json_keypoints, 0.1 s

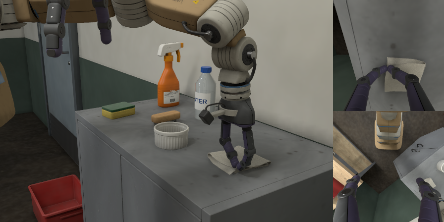R 346 13 307, 0 0 -100, 0 100 0, 126, tips 0 -74 146, 0 74 147. L 545 295 26, 7 7 -99, -73 69 0, 0, tips 0 5 147, 0 -10 148. Camera 561 -423 349, -22 93 -28, 97 23 0
{"right": {"points": [346.6, 12.9, 427.3, 346.4, -60.5, 307.4, 346.4, 85.6, 307.1], "thumb": [0.0, -74.4, 146.1], "index": [0.0, 73.6, 146.7]}, "left": {"points": [536.6, 286.1, 145.3, 537.8, 301.8, 25.9, 552.4, 288.0, 25.9], "thumb": [0.0, 4.6, 147.4], "index": [0.0, -9.6, 148.1]}}

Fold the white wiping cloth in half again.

{"right": {"points": [346.6, 12.9, 427.3, 346.2, -60.5, 307.5, 346.3, 85.6, 307.1]}, "left": {"points": [535.3, 285.4, 147.5, 536.5, 301.1, 28.1, 551.1, 287.3, 28.2], "thumb": [0.0, -7.0, 141.8], "index": [0.0, 6.9, 140.4]}}
